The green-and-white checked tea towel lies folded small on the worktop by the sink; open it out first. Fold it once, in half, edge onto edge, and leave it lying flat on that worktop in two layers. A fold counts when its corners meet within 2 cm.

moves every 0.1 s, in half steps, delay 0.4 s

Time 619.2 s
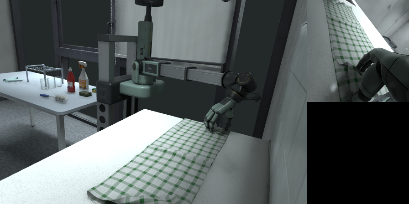C518 R579588453498600499405498468065t515507624i521587625m504587625r488587622e591540487

Rt501525497i500488499m500494499r500494500
Rt503538491i499480497m500489498r500495500
Rt503538488i499477496m500486498r500495500
R500500500t502523491i500483496m500487498r500493500
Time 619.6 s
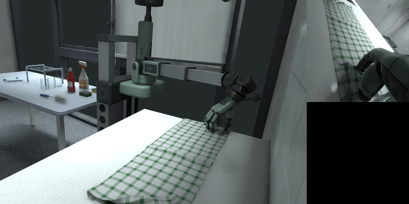C518 R579588453498600499405498468059t515509624i521583625m504584625r488584622e591540487

Rt500510498i500489498m500490499r500491500
Rt499501502i500493499r500490500
Rt500507498i500488497m500494499r500491500
Rt500505499i500489497m500495500r500493500
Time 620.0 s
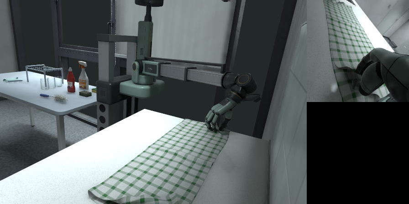C518 R579589453498600499405498468003t518549615i520562622m504571623r488577622e591540487

Rt501513494i500484494m500493499r500495500
Rt501516492i499482493m500494499r500496500
Rt501517491i499481493m500494499r500496500
Rt501517491i499480492r500496500
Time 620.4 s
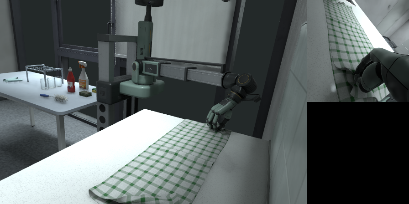C518 R578588453498600499405498468000t518550617i521561624m504562622r488565622e591540487

R500498500t501517490i499479492m501496499r500497500
R500490500t501518490i499478492m501495499r500497500
R500478500t501519489i500477491
R500466500t502520488m500496498r500497500
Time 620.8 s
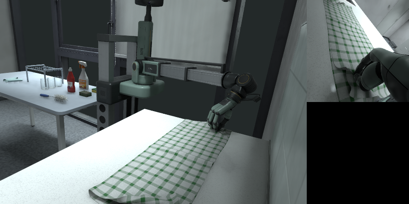C518 R579588453498600499405498468000t518551617i521561624m504556622r488560622e591540487

R500454500t501522487i497477490m500495498r500497500
R501442499t502518490i492481492
R503444500t503509495
R500460500i498488495m501495498r500498500
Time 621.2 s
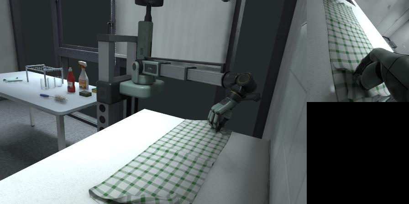C518 R579587453498600499405498468000t519553617i527559625m505552622r488556622e591538487

Rt499478512i497511505m500503504r500496500
Rt499480513i498508506m500502504r500494500
Rt500481511i499504504m500500503r500495499
Rt501484509i499499501m500496501
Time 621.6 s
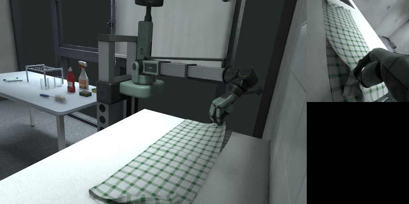C518 R579579453498600499405498468000t516564612i524544620m504551622r488554622e591531487

Rt501484506m500498499r500503500
Rt501483508i499497498
Rt500483508
Rt500484508i500498497
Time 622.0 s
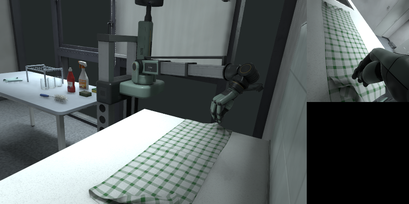C518 R578577453498600499405498468000t514562617i523553626m504552626r488548622e591530487

Rt499479507i500500498m501500500
Ri501501499
Rt498481507i501501500
Rt498485506i501497498m500499499
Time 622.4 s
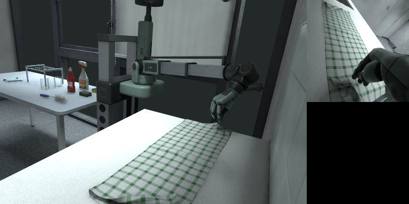C518 R578577453498600499405498468000t514562618i523552625m503551625r488551622e591530487

R511504502t497479507i502502500m499505500r500505500
R524512503t497465508i502518503m498517502r500512501
R527514503t496456507i501531503m499526502r500523501
R520510502t498463504i501528501m500525501r500524499
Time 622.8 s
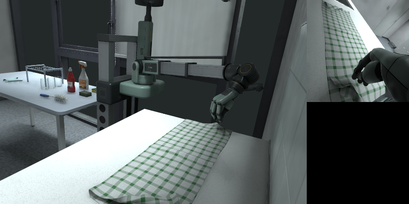C518 R578577453498600499405498468000t515561619i524550623m504551625r488551622e591530487

R510522501t500480499i499516500m501515499
R503540500i498506500m501507499
R500552500t501496499i497502500
R500550500i498500500
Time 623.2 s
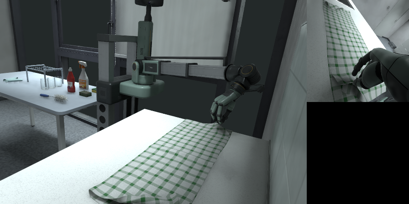C518 R581579454498600499405498468032t512525627i526572625m502571627r487569623e594532487

R499536501t502500500
Ri499499501
Rt501501500
Rt501499500m501499500r500499500
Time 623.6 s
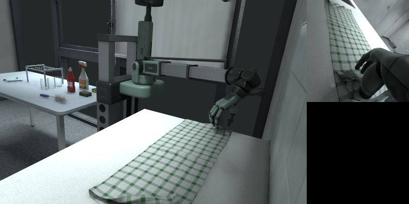C518 R582585454498600499405498468054t512512625i523581624m503581625r487580621e594538487

Rt501503500i499496500m501495500r500496500
Rt501503499i499495500r500495500
Rm500496500
Rt501504500
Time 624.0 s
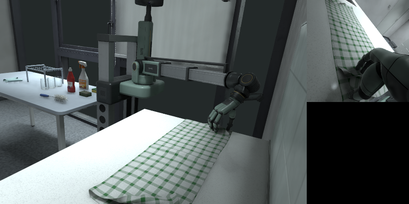C518 R582588454498600499405498468054t514512625i522580625m504580626r487580621e594540487

Rt501503500i500499500r500498500
Rt501509499i500495499m500497499r500495500
Rt502516498i500491499m500495499r500494500
Rt502518497i499490499m500494499
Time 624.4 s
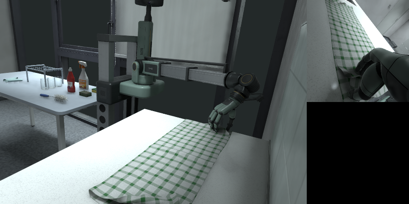C518 R582588454498600499405498468046t514515624i521576625m504576626r487576621e594540487

Rt501514497i499491498m500494499r500495500
Rt500509498i500492499m500493499r500494500
Rt500506499i500494499m500494499r500494500
Rt500505500i500495500m500495500r500495500
Rt500505499i500496499m500496500r500496500
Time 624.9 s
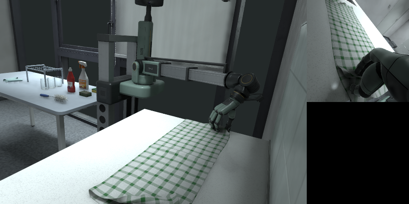C518 R582588454498600499405498468019t516533622i520565624m504569624r487569621e594540487

Rt500504499i500495499m500496500r500496500
Rt500505499i500495499m500496500r500496500
Rr500497500
R500492500t500504499i500496499m500497500r500497500
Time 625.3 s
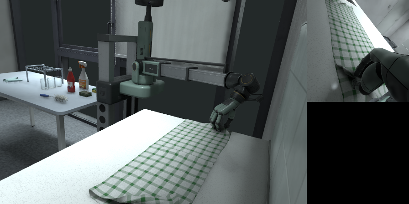C518 R582588454498600499405498468007t516539621i521559623m504563624r487562621e594540487

R500484500t500505499i500495499m500497500r500497500
R500474500m500497499r500497500
R500464500t500506498i500494499m500497499
R501450501t500507497i500493498m500496499r500498500
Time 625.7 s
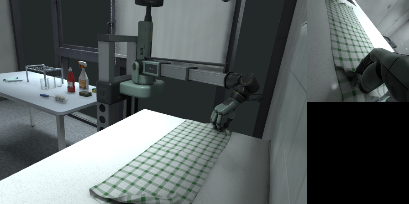C518 R582588454498600499405498468001t516542621i521556623m504559624r487558621e594540487

R501440501r500498500
R501448501
R500466500t500508497i499493498
Rm500497499r500499500
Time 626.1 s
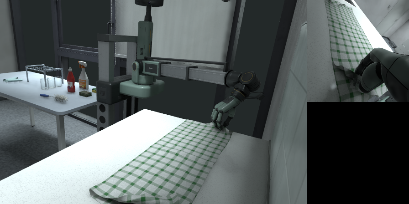C518 R582585454498600499405498468000t516542621i521556624m504557624r487555621e594536487

hold
Rt501509497i499493497m500496499r500499500
hold
Ri500492497r500499500
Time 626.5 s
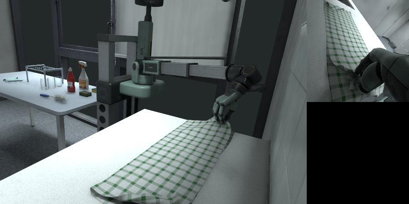C518 R582578454498600499405498468000t516541622i521555624m504556624r487553621e594530487

Rt501510497
R500496500
R488478508501502496500m501496498r500499500
R471454519503506491500i499491497m501495498
R450430533505510483500t500510496
R434416542506514479500
R421412549508518471500
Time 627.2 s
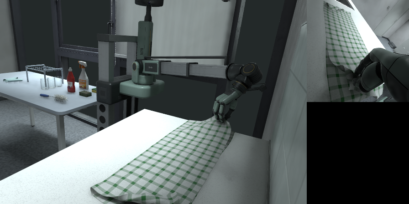C518 R582577454498600500405498468000t516541622i521555625m504555625r487551621e594530487

R413418553507520469500
R408430554507522463500t501511496
R410442553507522460500r500499500
R414456551507522457500
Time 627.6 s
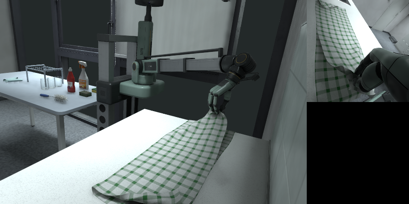C518 R573566459508600502404508475000t516541622i521555625m504555625r487550621e582518490

R417464548507522457500
R414470551504524457500
R408476554503526462500
R402486561502530469500
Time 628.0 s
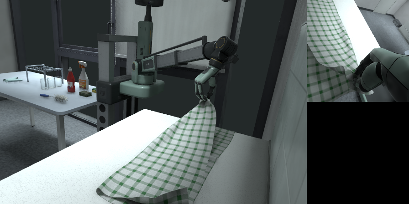C518 R560556467529596503405529486000t516541622i521555625m504555625r487550621e561506495

R396498567502530480500
R395510569501530490500m500495498
R393520570500530494500
R395532569500530497500
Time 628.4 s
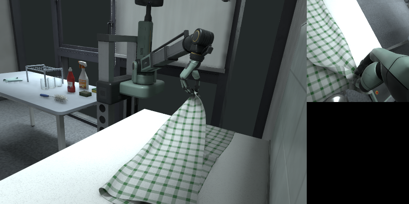C518 R547552475548588500412548499000t516541622i521555625m504555625r487550621e539502502

R398542569500532500500i499490496
R405554564501534501500t500511496
R410566561500536503500
R418578555500538503500
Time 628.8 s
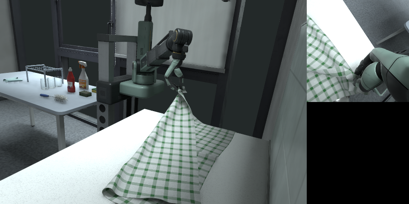C518 R531554485552585491416553513000t517541622i521555625m504554625r487550621e522505512

R427590552502536504500
R436596545502536504500
R446598537503534506500
R456590530502530504500
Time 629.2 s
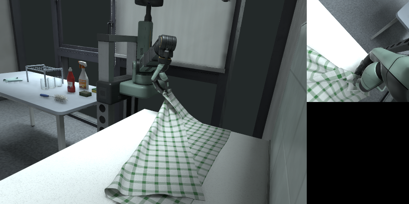C518 R516563495550585482420553529000t516542622i520555625m504554625r487550621e510513523

R467578524502524504500
R479554516503516503500
hold
R496512504501504501500
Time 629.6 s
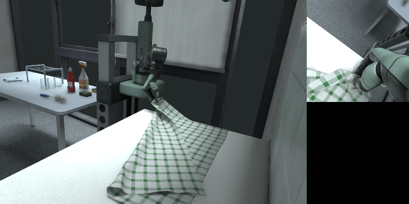C518 R507578500544586474426551543000t516542622i520555625m504554625r487550621e504526529

hold
hold
hold
hold
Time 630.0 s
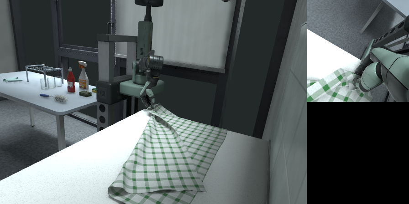C518 R504585502541587472429550549000t516542622i520555625m504554625r487550621e502532530

hold
hold
R504498498
hold
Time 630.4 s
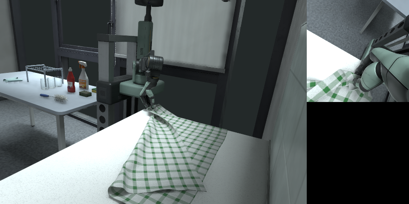C518 R504585502541587472428550549000t516542622i520555625m504554625r487550621e502532531

hold
hold
hold
R500500500
Rt500509497i500492497m500498499r500501500
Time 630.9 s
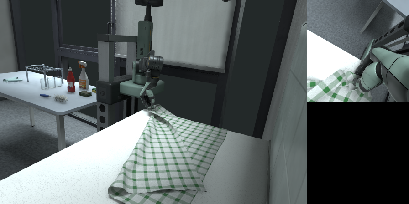C518 R504585502541587472428550549000t516542622i520555625m504554625r487550621e502532530

Rt500499500i500500499m500504500r500508501
Rt499489501i500509500m500511500r500516501
Rt499485502i500512501m500512501r500513500
Rt499486502i500511501m500509501r500509499
